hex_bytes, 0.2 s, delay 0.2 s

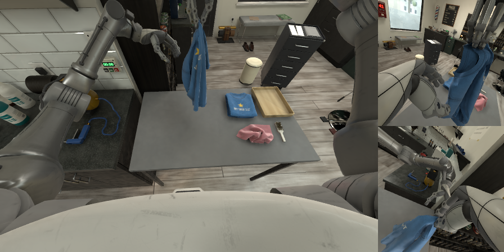R 33 186 564, -7 100 0, -98 -7 16, 0, tips 17 40 135, 26 53 136, 10 58 138, -11 51 132. L -76 313 576, 61 66 -44, -59 1 -81, 53, tips 13 -16 134, 25 -86 136, 6 -86 135, -11 -86 131. Base. Camera 680, 0 84 54, 100 0 0

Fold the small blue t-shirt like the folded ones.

800800800800800800FFF8008008008008008008008008008008008007F87E882981084C7EF7C9800800800800800800800800800800800800800800800
